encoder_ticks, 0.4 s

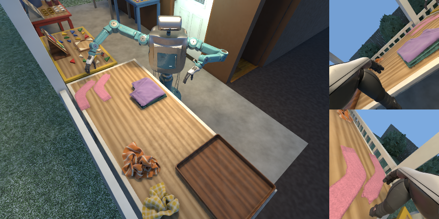R joints 54 114 -70 84 135 -26 -30, 375 -709 917, 13 -4 -99, 94 -30 13, 80, tips 15 1 125, 21 94 126, 4 98 126. L joints 60 74 -41 133 73 -50 17, 478 210 967, 23 -19 -95, -73 62 -30, 96, tips 16 12 123, 21 -106 124, 4 -106 125. Torso joints 213. Base. Camera 1666 47 1970, -64 -2 -77, -7 100 4
2658,3350,1254,3005,3580,1757,1707,80,15,1,125,21,94,126,4,98,126,2730,2895,1587,3564,2882,1477,2245,96,16,12,123,21,-106,124,4,-106,125,213,0,0,2048

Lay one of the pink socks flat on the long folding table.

2560,3234,1321,2902,3500,1753,1778,44,15,20,124,21,76,126,5,79,126,2730,2895,1587,3564,2882,1477,2245,96,16,12,123,21,-106,124,4,-106,126,213,0,0,2048
